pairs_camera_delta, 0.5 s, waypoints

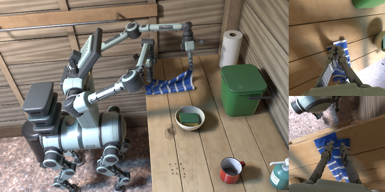R 36 -112 1656, 7 74 67, 46 -62 64, 22. L 281 -173 1633, 15 93 33, 4 33 -94, 2. Camera 1935, -7 -74 -67

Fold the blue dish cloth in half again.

R: position x=+0 y=-8 z=+9 rotation rx=-1.2 ry=-14.5 rz=-12.9 | L: position x=+0 y=+0 z=+0 rotation rx=+0.0 ry=+0.0 rz=+0.0 grip=-2
